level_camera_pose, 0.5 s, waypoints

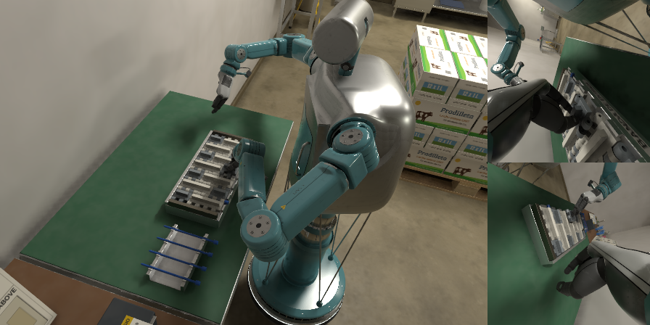R -49 787 1172, -42 91 0, -2 0 -100, 11, tips 16 29 124, 15 65 126, 6 44 74. L 24 822 884, -48 87 16, -29 2 -96, 0, tips 15 -36 124, 16 -57 125, 6 -44 63. Base. Camera 911, 6 67 74, 100 -8 0
R488697543458591500498500400011t500500500i500500500m500500500 L506706471452587516471502404000t500500500i500500500m500500500 B500500500

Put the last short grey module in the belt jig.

R488697543457591501497500400011t499500500i499500499m500500499 L506709471452586516472502404001t501488496i502511496m500499499 B500501500
